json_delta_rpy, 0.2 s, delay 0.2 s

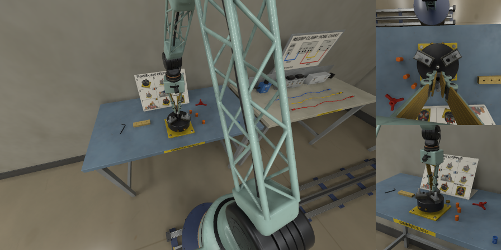R 741 90 149, 1 -1 -100, 15 99 -1, 12. Camera 56 190 745, 65 -17 -74, -26 -97 0

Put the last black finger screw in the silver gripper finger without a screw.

{"arm": {"position": {"x": 2.0, "y": 2.0, "z": -0.9}, "rotation": {"roll": 0.1, "pitch": 0.0, "yaw": -15.6}, "grip": 0.00}}
